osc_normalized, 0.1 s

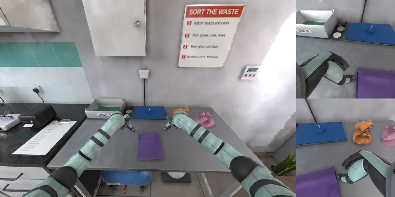R 602 -95 70, 1 63 -78, 75 -52 -41, 23, tips 13 21 104, 18 57 105, 3 57 105. L 589 113 70, 1 -63 -78, -76 -51 40, 23, tips 13 -22 104, 18 -57 105, 3 -57 105. Base. Head 1 27. Camera 110 2 599, 87 2 -50, 2 -100 0

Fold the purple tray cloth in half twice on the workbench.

[-0.002, 0.007, 0.003, -0.018, 0.000, -0.007, 0.33, 0.001, -0.011, -0.001, 0.000, 0.000, 0.000, 0.000, 0.007, 0.000, -0.012, 0.028, 0.012, 0.027, -0.032, -0.052, 0.43, 0.000, 0.000, 0.000, 0.000, 0.000, 0.000, 0.000, 0.000, 0.000, 0.000, 0.000, 0.000, 0.000, 0.000]
